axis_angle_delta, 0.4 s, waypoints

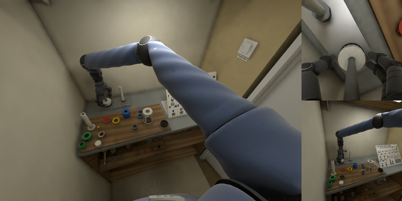R 879 217 871, 0 0 -100, -86 51 0, 84, tips 0 -54 177, 15 52 178, -15 53 178. Camera 139 -17 1543, 70 -14 -70, -19 -98 0

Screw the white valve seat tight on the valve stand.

position: 0.0 -0.2 -0.2; rotation: 0.85 -0.53 0.00 2.7; gripper: 8.1; thumb: 0.0 0.1 0.0; index: 0.0 -0.1 0.0; middle: 0.0 -0.2 0.0
